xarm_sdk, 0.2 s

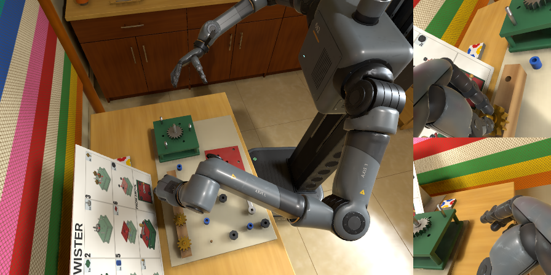R 526 -115 115, -9 80 -60, 100 9 -3, 96, tips 17 -13 122, 29 106 123, 6 107 125, -18 107 121. L 578 337 83, 0 0 -100, -82 58 0, 0, tips 16 -35 123, 24 -53 125, 6 -44 68, -13 -40 60. Base. Camera 508 615 827, -4 -55 -84, -100 4 2
right.set_servo_cartesian([526.3, -114.8, 115.4, -177.2, -53.2, 93.0])
right.set_gripper_position(850)
right.move_thumb(16.9, -12.6, 122.0)
right.move_index(29.1, 106.0, 123.5)
right.move_middle(5.6, 106.9, 124.6)
right.move_ring(-18.0, 106.8, 121.1)
left.set_servo_cartesian([577.6, 336.6, 83.4, -180.0, 0.0, -125.1])
left.set_gripper_position(0)
left.move_thumb(15.7, -35.4, 123.3)
left.move_index(24.0, -52.8, 125.0)
left.move_middle(5.6, -43.8, 68.5)
left.move_ring(-13.3, -40.4, 60.2)
base.move(0.0, 0.0, 0.0)

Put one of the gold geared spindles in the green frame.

right.set_servo_cartesian([526.0, -114.9, 115.6, -177.2, -53.2, 93.0])
right.move_thumb(16.8, -12.6, 122.0)
left.set_servo_cartesian([577.9, 336.6, 92.2, -180.0, 0.1, -125.1])
left.move_thumb(19.1, -48.1, 119.4)
left.move_index(23.1, -39.5, 119.4)
left.move_middle(5.6, -43.8, 65.9)
left.move_ring(-13.2, -40.9, 58.5)
base.move(0.1, 0.0, 0.0)
